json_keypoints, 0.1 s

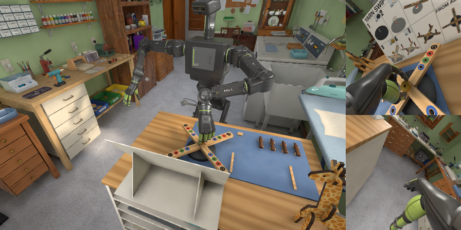R 396 -416 862, 0 0 -100, 100 0 0, 96, tips 15 -12 123, 21 106 124, 4 106 125, -13 107 122, -28 104 102. L 585 227 915, 0 0 -100, -85 -53 0, 10, tips 5 -29 124, 26 -65 126, 7 -44 70, -10 -40 62, -22 -41 56. Base. Camera 1193 465 1503, -69 -46 -56, -54 84 -3
{"right": {"points": [395.7, -415.8, 982.1, 337.6, -415.5, 862.2, 453.6, -415.6, 862.0], "thumb": [14.9, -12.1, 123.1], "index": [21.1, 105.7, 124.2], "middle": [3.9, 106.3, 125.3], "ring": [-12.5, 106.7, 121.6], "little": [-28.1, 104.4, 102.2]}, "left": {"points": [584.7, 227.6, 1035.3, 572.0, 219.5, 915.3, 597.3, 235.3, 915.3], "thumb": [4.6, -29.5, 124.3], "index": [26.3, -64.6, 125.6], "middle": [6.9, -44.0, 69.6], "ring": [-9.8, -40.5, 62.0], "little": [-21.9, -40.8, 56.1]}, "base": [0.0, 0.0, 0.000]}

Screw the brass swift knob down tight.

{"right": {"points": [395.8, -415.5, 982.1, 337.7, -415.3, 862.2, 453.7, -415.4, 862.0], "thumb": [14.9, -12.0, 123.1]}, "left": {"points": [584.7, 228.1, 1034.9, 576.0, 222.6, 914.9, 593.2, 233.3, 914.9], "thumb": [5.3, -43.1, 122.3], "index": [25.9, -52.1, 122.6], "middle": [6.8, -44.0, 69.7], "little": [-21.7, -40.8, 56.2]}, "base": [0.0, 0.1, 0.000]}
